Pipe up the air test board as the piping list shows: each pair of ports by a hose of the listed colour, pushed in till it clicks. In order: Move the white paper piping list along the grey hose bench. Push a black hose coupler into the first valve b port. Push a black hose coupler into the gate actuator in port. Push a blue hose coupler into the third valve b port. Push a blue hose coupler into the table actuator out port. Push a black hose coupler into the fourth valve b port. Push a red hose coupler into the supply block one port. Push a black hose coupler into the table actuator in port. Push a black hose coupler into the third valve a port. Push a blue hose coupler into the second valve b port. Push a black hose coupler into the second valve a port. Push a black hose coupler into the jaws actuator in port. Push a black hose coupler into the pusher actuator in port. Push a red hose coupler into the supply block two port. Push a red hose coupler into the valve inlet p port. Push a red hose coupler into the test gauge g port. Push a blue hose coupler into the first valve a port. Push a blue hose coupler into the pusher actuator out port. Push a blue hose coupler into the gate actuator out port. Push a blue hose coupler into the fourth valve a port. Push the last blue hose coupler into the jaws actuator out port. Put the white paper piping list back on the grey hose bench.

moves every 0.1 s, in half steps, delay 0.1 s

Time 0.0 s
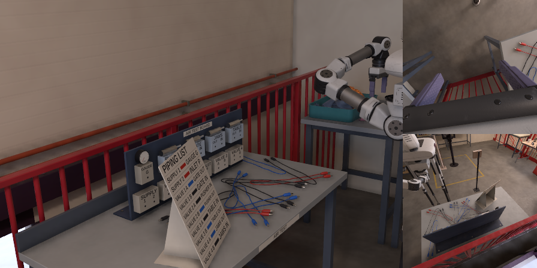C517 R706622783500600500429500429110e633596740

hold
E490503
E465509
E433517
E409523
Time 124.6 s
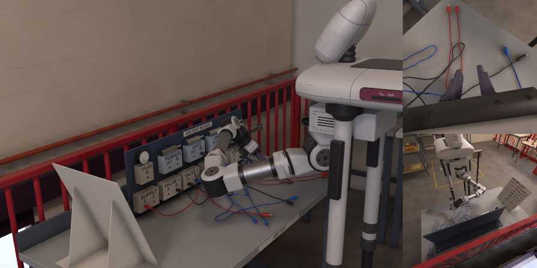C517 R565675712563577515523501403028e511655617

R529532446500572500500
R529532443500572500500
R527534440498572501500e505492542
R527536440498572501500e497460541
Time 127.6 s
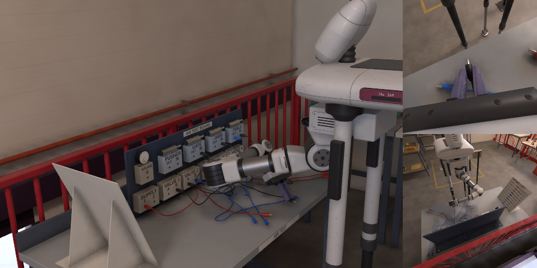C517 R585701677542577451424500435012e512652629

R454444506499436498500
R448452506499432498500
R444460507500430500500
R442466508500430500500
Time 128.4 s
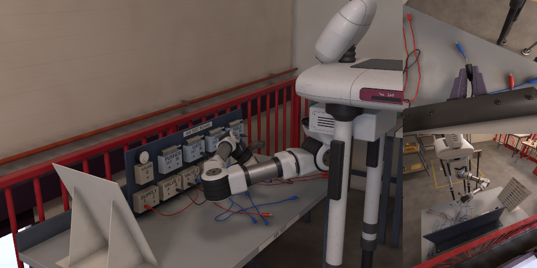C517 R562682680564576508512500401012e511645586

R434480507500430500500
R433482505500430500500
R431484504502430499500
R431486504502430499500
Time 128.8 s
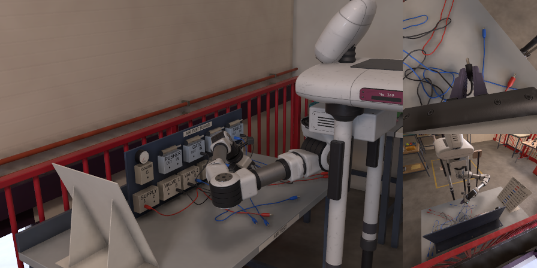C517 R548677681552576540561500421012e518642568

R430486505500430500500
R427488505501428502500
R428490503501428502500
R428490503500430500500
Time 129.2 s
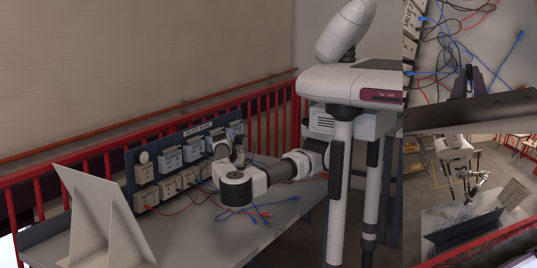C517 R532674682524576561593500463012e524635556

R424486504500430500500
R423484503501428502500
R423482503501428502500
R420482502501430502500
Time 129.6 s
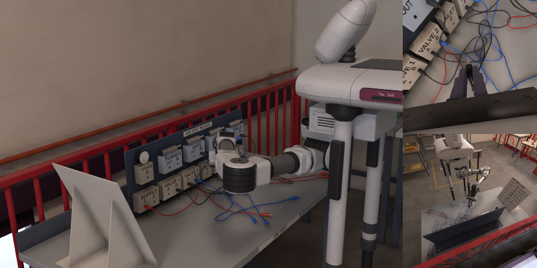C517 R516671682490575565599500516012e526623554

R416484503500430500500
R414488507500432500500
R416490516501440502500
R421492522501450502500
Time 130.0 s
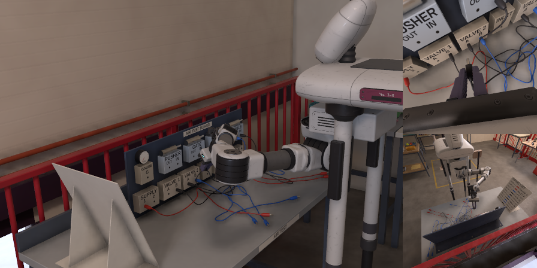C517 R498668683459575552578500562012e520620563

R439498523500470500500
R459500522
R479500512
R493502503
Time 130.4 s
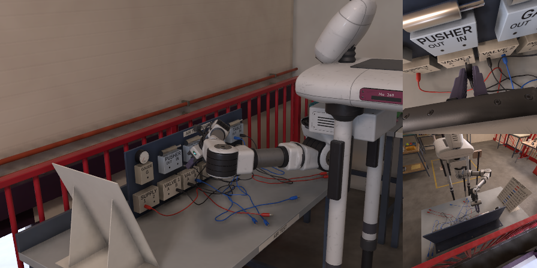C517 R485667688448575541562500579012e514620574

hold
hold
hold
R492498506
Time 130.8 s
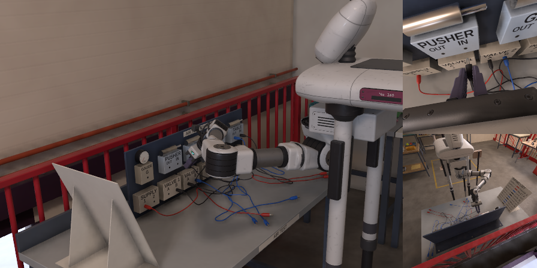C517 R483667689448575541562500579012e514621574

R483498514
R478498517
R478500515
R478500515
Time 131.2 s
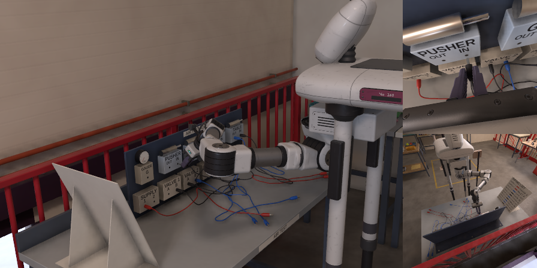C517 R480667692448575541562500579012e513621577

R478500517
R475500520
R472502520
R477502516
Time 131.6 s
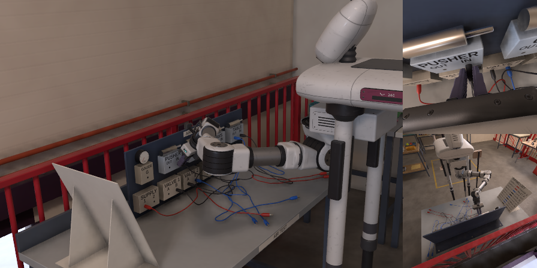C517 R476667695449576540562500579012e512621580

hold
hold
R489502506
R498502501504500505516
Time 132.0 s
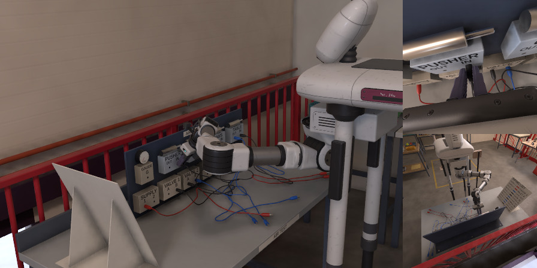C517 R476667695449576540562500579012e511621581

R500502500
hold
hold
hold
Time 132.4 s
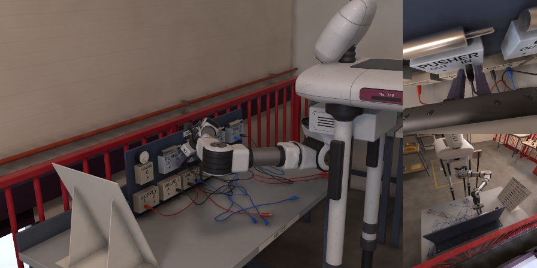C517 R476667695448575541562500579026e512621580

hold
hold
hold
hold
R516480495500502500500e505480493
